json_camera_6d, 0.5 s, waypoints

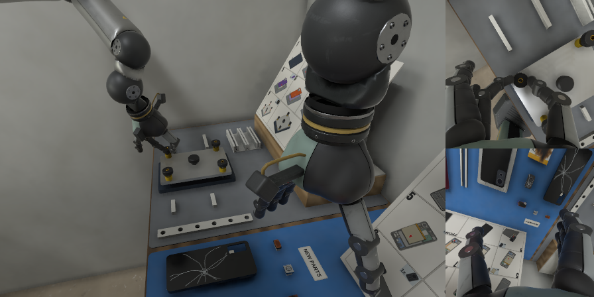R 112 107 331, 5 85 53, -57 -41 71, 126, tips 0 -75 145, 23 74 147, 0 74 147, -23 74 147. L -165 -3 768, 21 57 79, 91 17 -37, 21, tips 0 22 145, 23 -81 144, 0 -17 146, -23 -81 144. Base. Camera 464, -5 -85 -53
{"right": {"position": [0.112, 0.107, 0.331], "rotation": [-0.823, 0.331, -0.462, -0.567, -0.411, 0.714], "gripper": 0.126, "thumb": [0.000, -0.075, 0.145], "index": [0.023, 0.074, 0.147], "middle": [0.000, 0.074, 0.147], "ring": [-0.023, 0.074, 0.147]}, "left": {"position": [-0.165, -0.003, 0.768], "rotation": [0.349, -0.801, 0.487, 0.913, 0.174, -0.369], "gripper": 0.021, "thumb": [0.000, 0.022, 0.145], "index": [0.023, -0.081, 0.144], "middle": [0.000, -0.017, 0.146], "ring": [-0.023, -0.081, 0.144]}, "base": [0.000, 0.000, 0.000]}

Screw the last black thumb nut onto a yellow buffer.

{"right": {"position": [0.113, 0.107, 0.331], "rotation": [-0.823, 0.332, -0.462, -0.567, -0.411, 0.714], "gripper": 0.126, "thumb": [0.000, -0.075, 0.145], "index": [0.023, 0.074, 0.147], "middle": [0.000, 0.074, 0.147], "ring": [-0.023, 0.074, 0.147]}, "left": {"position": [-0.165, -0.003, 0.768], "rotation": [0.336, -0.802, 0.493, 0.920, 0.167, -0.355], "gripper": 0.039, "thumb": [0.000, 0.030, 0.145], "index": [0.023, -0.094, 0.136], "middle": [0.000, -0.027, 0.147], "ring": [-0.023, -0.094, 0.136]}, "base": [0.000, 0.000, 0.000]}
